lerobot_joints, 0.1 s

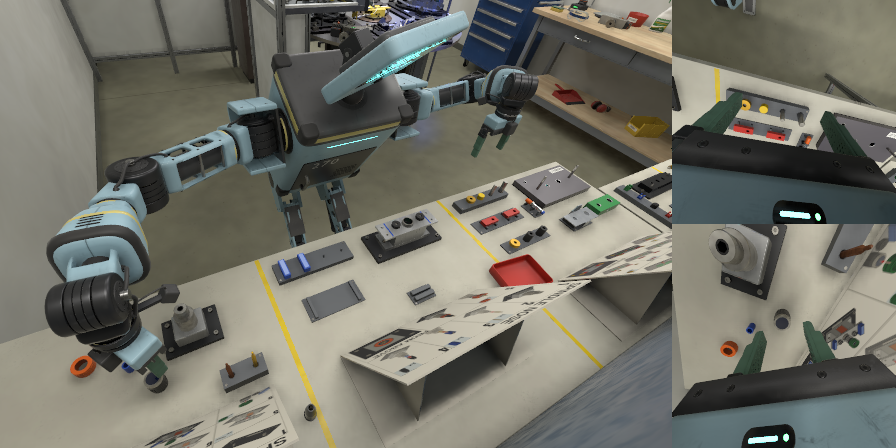R joints 138 66 -98 59 -88 101 -130, 523 -611 121, -1 1 -100, 84 54 0, 52. L joints 130 98 -70 128 109 -114 35, 300 454 162, 0 -1 -100, -1 100 -1, 110. Torso joints 357. Base. Camera 844 -456 734, -57 37 -73, 46 88 8
{"right_j1.pos": 137.9, "right_j2.pos": 66.1, "right_j3.pos": -97.8, "right_j4.pos": 59.0, "right_j5.pos": -87.6, "right_j6.pos": 101.0, "right_j7.pos": -129.9, "right_grip.pos": 48, "left_j1.pos": 130.4, "left_j2.pos": 98.0, "left_j3.pos": -69.6, "left_j4.pos": 127.9, "left_j5.pos": 108.9, "left_j6.pos": -113.6, "left_j7.pos": 34.6, "left_grip.pos": 100, "t1.pos": 356.8, "forward.pos": 0.0, "left.pos": 0.0, "turn_left.pos": 0.0}

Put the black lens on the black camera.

{"right_j1.pos": 133.6, "right_j2.pos": 66.3, "right_j3.pos": -98.1, "right_j4.pos": 57.7, "right_j5.pos": -87.7, "right_j6.pos": 96.6, "right_j7.pos": -140.5, "right_grip.pos": 48, "left_j1.pos": 130.4, "left_j2.pos": 98.1, "left_j3.pos": -69.6, "left_j4.pos": 127.9, "left_j5.pos": 108.9, "left_j6.pos": -113.6, "left_j7.pos": 34.5, "left_grip.pos": 100, "t1.pos": 356.8, "forward.pos": 0.0, "left.pos": -0.2, "turn_left.pos": 0.0}
